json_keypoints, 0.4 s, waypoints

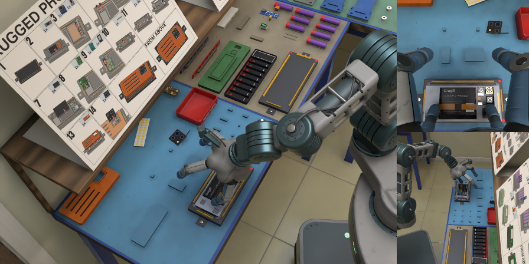R 539 -33 75, 48 -22 -85, -84 -39 -37, 133, tips 0 -76 157, 76 0 158, 0 76 158, -77 0 158. Base. Camera 434 551 1061, 12 -58 -81, -99 -10 -8
{"arm": {"points": [481.7, -6.5, 176.8, 603.8, -3.0, 103.6, 474.8, -62.6, 46.2], "thumb": [0.0, -76.3, 157.3], "index": [76.0, 0.0, 157.9], "middle": [0.0, 76.0, 157.9], "ring": [-76.8, 0.0, 157.8]}, "base": [0.0, 0.0, 0.000]}

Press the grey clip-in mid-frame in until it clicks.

{"arm": {"points": [484.9, -8.2, 174.8, 607.3, -4.8, 101.7, 477.4, -65.0, 44.1], "thumb": [0.0, -76.4, 157.6], "index": [76.3, 0.0, 157.8], "middle": [0.0, 76.5, 157.6], "ring": [-76.8, 0.0, 156.9]}}
